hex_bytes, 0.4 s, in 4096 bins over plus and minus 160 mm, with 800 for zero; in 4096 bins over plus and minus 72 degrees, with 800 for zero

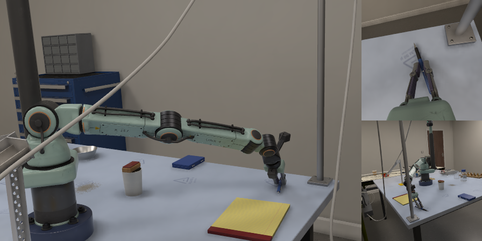R 269 440 1176, 30 72 63, 90 0 -44, 9. Camera 1211, -1 20 98, 100 6 0

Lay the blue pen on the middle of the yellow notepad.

7D781F6C984F7E579BFF3
